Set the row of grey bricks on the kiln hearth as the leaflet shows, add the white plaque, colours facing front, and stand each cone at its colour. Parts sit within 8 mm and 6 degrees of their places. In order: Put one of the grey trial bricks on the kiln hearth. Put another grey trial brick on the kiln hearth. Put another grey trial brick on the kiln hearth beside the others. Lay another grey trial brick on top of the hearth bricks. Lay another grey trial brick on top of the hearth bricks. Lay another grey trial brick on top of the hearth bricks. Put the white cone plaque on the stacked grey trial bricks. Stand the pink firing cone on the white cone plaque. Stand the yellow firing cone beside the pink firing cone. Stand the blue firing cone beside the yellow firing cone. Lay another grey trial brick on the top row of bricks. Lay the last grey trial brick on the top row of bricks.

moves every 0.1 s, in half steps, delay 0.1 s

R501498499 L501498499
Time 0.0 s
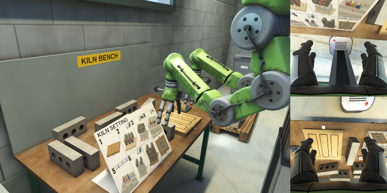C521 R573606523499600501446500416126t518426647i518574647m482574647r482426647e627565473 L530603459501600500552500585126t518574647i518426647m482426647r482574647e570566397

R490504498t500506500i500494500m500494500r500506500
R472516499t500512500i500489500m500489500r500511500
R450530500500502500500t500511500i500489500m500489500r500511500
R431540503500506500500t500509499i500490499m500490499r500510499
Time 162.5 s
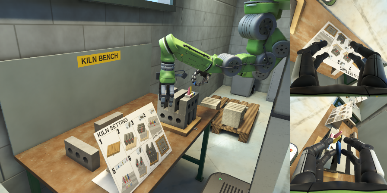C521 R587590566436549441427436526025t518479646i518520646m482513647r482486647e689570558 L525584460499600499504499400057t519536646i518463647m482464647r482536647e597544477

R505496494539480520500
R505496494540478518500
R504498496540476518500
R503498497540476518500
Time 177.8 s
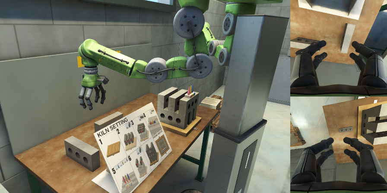C521 R607571630500600501432501427024t518480646i518520646m482523647r482477646e613534558 L440594469500600499447499415066t519541647i518460647m482459647r482541647e513548455

L507554585502568501500
L505554584502574501500
L505554584502576501500
L505554584502578501500
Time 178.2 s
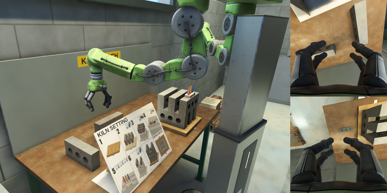C521 R607571630500600501432501427024t518480646i518520646m482523647r482477646e613534558 L440605485500600499415499448066t519541646i518460647m482459647r482541647e512551459

L507554585502578501500
L508554586502578501500
L507554588502574501500
L506556590502570501500
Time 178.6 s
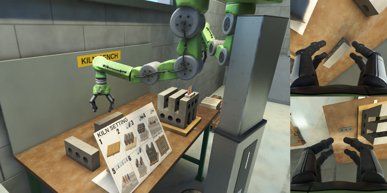C521 R607571630500600501432501427024t518480646i518520646m482523647r482477646e613534558 L441618507500600499400500509066t519541646i518459647m482459647r482541647e508554469

L506554590503564499500
L507552585503558499500
L505542571504546502500
L505534555504532502500
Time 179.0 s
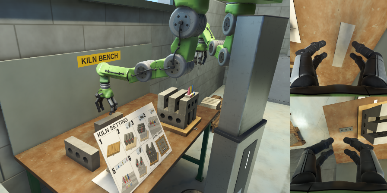C521 R607571630500600501432501427024t518480646i518520646m482523647r482477646e613534558 L442630525501600499413501549066t519541646i518459647m482459647r482541647e502553479

L503520536504518502500
L503512520502510501500
L502506508502506501500
L498502504
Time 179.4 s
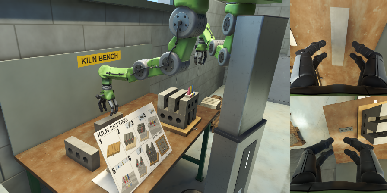C521 R607571630500600501432500427024t518480646i518520646m482523647r482477646e613534557 L443633531501600500418501558066t519541646i518459647m482459647r482541647e500553483

hold
hold
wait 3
L500498496
hold
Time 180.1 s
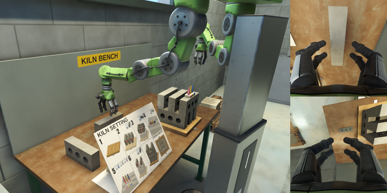C521 R607571630500600501432500427024t518480646i518520646m482523647r482477646e613534558 L442633531500600500418500558066t519541646i518459647m482459647r482541647e500553483

hold
hold
L505524496
L509548496
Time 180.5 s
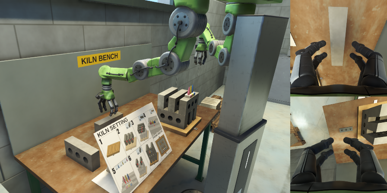C521 R607571630500600501432500427024t518480646i518520646m482523647r482477646e613534558 L442634531500600500418500558066t519541646i518459647m482459647r482541647e500553483

L510558498
L504556500502500501500
L503544499
L501528498
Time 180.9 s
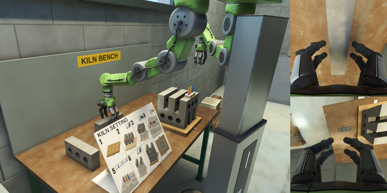C521 R607571630500600501432500427024t518480646i518520646m482523647r482477646e613534558 L444646531501600500418500558066t519541646i518459647m482459647r482541647e499556485

L501512498
L502506496
hold
hold
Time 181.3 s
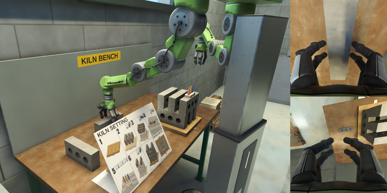C521 R607571630500600501432500427024t518480646i518520646m482523647r482477646e613534558 L444649531500600500418500558066t519541646i518459647m482459647r482541647e498556485

hold
L501498498
L503496499
L503494499
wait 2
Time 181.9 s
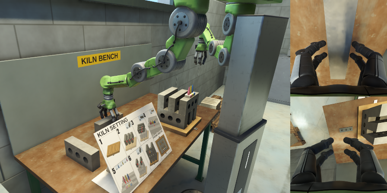C521 R607571630500600501432500427024t518480646i518520646m482523647r482477646e613534558 L444649532500600501418500558066t519541646i518459647m482459647r482541647e499556485

hold
L501498498t500494500i500506500m500506500r500495500
Lt500489500i500511500m500511500r500489500
Lt500488500i500512500m500512500r500488500
Lt500496499i500506499m500506499r500494499
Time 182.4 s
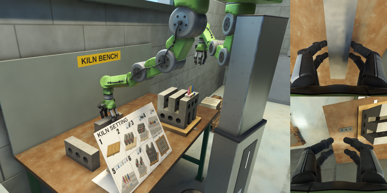C521 R607571630500600501432500427024t518480646i518520646m482523647r482477646e613534558 L444649532500600501418500558048t519532647i518468647m482468647r482533647e498556485

Lt500485496i500522494m500522494r500479494
Lt500472490i500539483m500539484r500461484
Lt500464485i500548475m500548475r500452475
hold
L501490498
L501480498
L501460498502500501500
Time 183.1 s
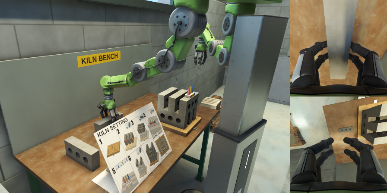C521 R607571630500600501432500427024t518480646i518520646m482523647r482477646e613534558 L444649532500600500418500558043t519530646i518471646m482471646r482530646e499556485

L500432500
L499422502
L500424500
L500442500
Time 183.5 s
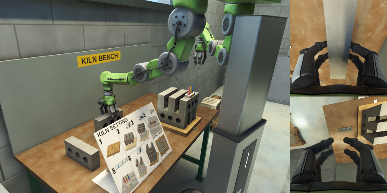C521 R607571630500600501432501427024t518480646i518520646m482523647r482477646e613534557 L444640531500600501418499558043t519530646i518471646m482471646r482530646e502556483

L497462501
L500480500
hold
hold
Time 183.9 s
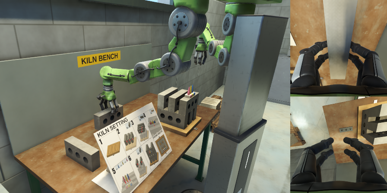C521 R607571630500600501432501427024t518480646i518520646m482523647r482477646e613534557 L444634531500600501418500558043t519530646i518471646m482471646r482530646e502555482

hold
hold
L520470506
L537452515
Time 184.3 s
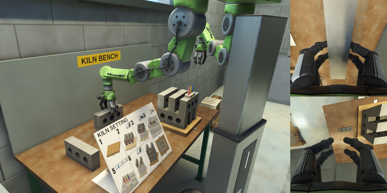C521 R607571630500600501432501427024t518480646i518520646m482523647r482477646e613534557 L444634531500600501418500558043t519530646i518471646m482471646r482530646e502555482

L559436529
L576426536
L584422538
L584422538
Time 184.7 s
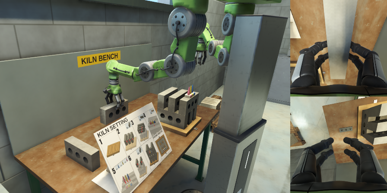C521 R607571630500600501432501427024t518480646i518520646m482523647r482477646e613534557 L457622538499600501418499558043t519530646i518471646m482471646r482530646e512554481

L584422538
L583420540
L584424543
L587426544e526472523
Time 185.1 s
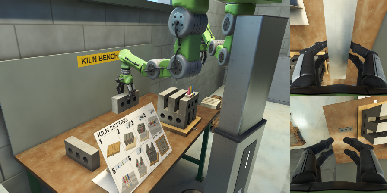C521 R607571630500600501432500427024t518480646i518520646m482523647r482477646e613534557 L474607547499600501418499558043t519530646i518471646m482471646r482530646e519550483

L590428544
L590430544500504500500
L593434543500516500500
L593432543500530500500
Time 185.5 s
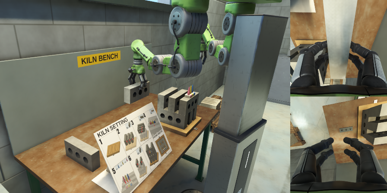C521 R607571630500600501432500427024t518480646i518520646m482523647r482477646e613534557 L490596555499600501419499559043t519530646i518471646m482471646r482530646e524547486

L592434545501542498500
L589436545501550498500
L590440544500554500500
L591440542500558500500
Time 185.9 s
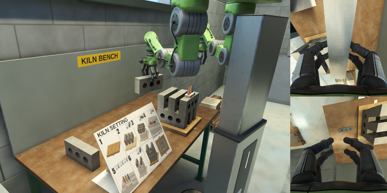C521 R607571630500600501432500427024t518480646i518520646m482523647r482477646e613534557 L510585566499600501439499579043t519530646i518471646m482471646r482530646e530539492

L592446540501560498500
L591450537501560498500
L593456534501562498500
L597460531503562499500
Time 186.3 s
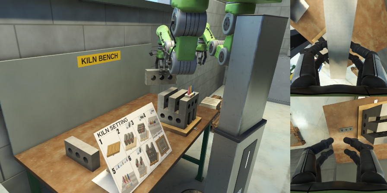C521 R607571630500600501432500427024t518480646i518520646m482523647r482477646e613534557 L532574577500600500484500599043t519530646i518471646m482471646r482530646e539528502

L604468526503560499500
L609474522503558499500e547484532
L612490512501556498500e548494525
L605506504500550500500
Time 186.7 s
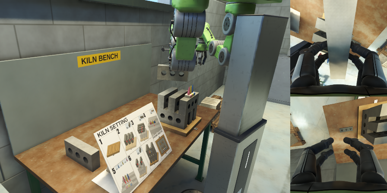C521 R607571630500600501432501427024t518480646i518520646m482523647r482477646e613534557 L551571584500600501524499597043t519530646i518471646m482471646r482530646e546525507

L581526498503540499500
L552542496503530499500
L524538493501518498500
L507520495501510498500
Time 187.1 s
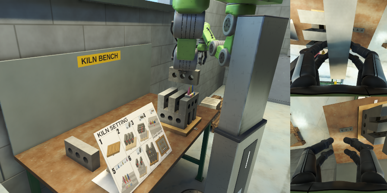C521 R607571630499600501432500427024t518480646i518520646m482523647r482477646e613534557 L571579585500600500554500584043t519530646i518471646m482471646r482530646e554529509

L497504496503504499500
L497498496
L500492496
hold
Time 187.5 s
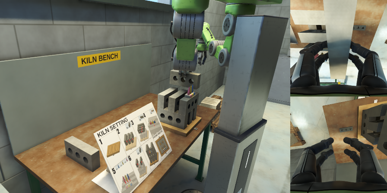C521 R607571630500600501432500427024t518480646i518520646m482523647r482477646e613534557 L571582585501600501557499582043t519530646i518471646m482471646r482530646e554531508

hold
hold
hold
hold
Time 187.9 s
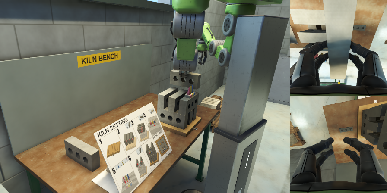C521 R607571630499600501432500427024t518480646i518520646m482523647r482477646e613534557 L571583585501600501557499582043t519530646i518471646m482471646r482530646e554531508

L498488495
L499488493
L499488493
hold
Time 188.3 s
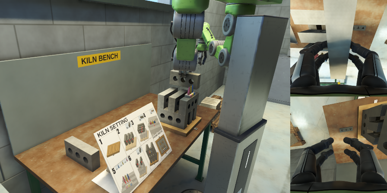C521 R607571630500600501432500427024t518480646i518520646m482523647r482477646e613534557 L571583585501600501557499582043t519530646i518471646m482471646r482530646e554531508

hold
L501500494
L500514491
L500522491499502502500
L501518494
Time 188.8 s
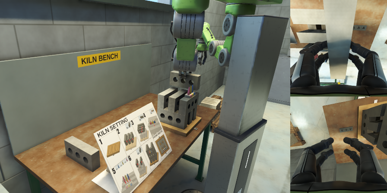C521 R607571630500600501432500427024t518480646i518520646m482523647r482477646e613534557 L571586584501600501557499582043t519530646i518471646m482471646r482530646e554533507

L501510494500500500500
L501502494
L500496496
L500494496
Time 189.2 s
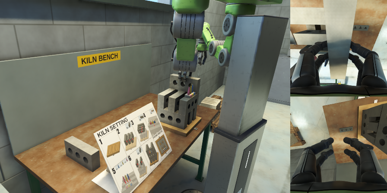C521 R607571630500600501432500427024t518480646i518520646m482523647r482477646e613534557 L571590584500600500557500582043t519530646i518471646m482471646r482530646e554535507

hold
hold
L500498496t500474490i500538484m500538484r500463484
Lt500491498i500514497m500514497r500486497
Lt500501500i500500501m500500501r500501500
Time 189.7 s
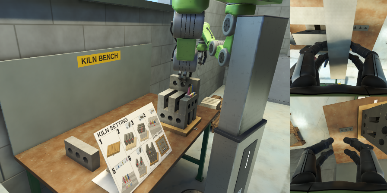C521 R607571630500600501432500427024t518480646i518520646m482523647r482477646e613534557 L571591584500600500557500582043t519529646i518470646m482470646r482530646e554535507

Lt500501500i500499500m500499500r500501500
Lt500501500i500499500m500499500r500501500
Lt500502500i500499499m500499499r500501500
Lt500505500i500495500m500495500r500505500
Lt500509500i500490499m500490499r500509500
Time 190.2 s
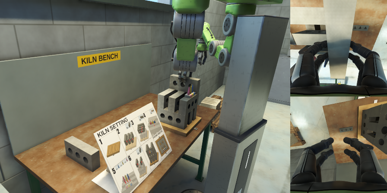C521 R607571630499600501432500427024t518480646i518520646m482523647r482477646e613534558 L571591584500600500557500582050t519533646i518467647m482467647r482533647e554535508

Lt500507500i500492500m500492500
hold
L500496496i500499500
L500476496
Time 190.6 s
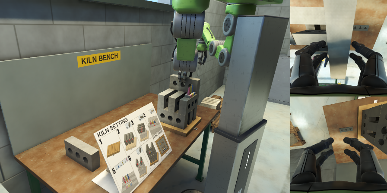C521 R607571630500600501432500427024t518480646i518520646m482523647r482477646e613534558 L571591584500600500557500582066t519541646i518459646m482459646r482541647e554535508

L497456496
L484446487
L468450471
L443466454
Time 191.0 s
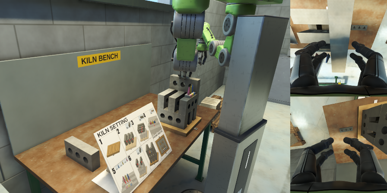C521 R607571630499600501432500427024t518480646i518520646m482523647r482477646e613534558 L570583583500600501557499582066t519541646i518459646m482459646r482541647e554532507

L421484440
L410500431
L409510429
L411518430
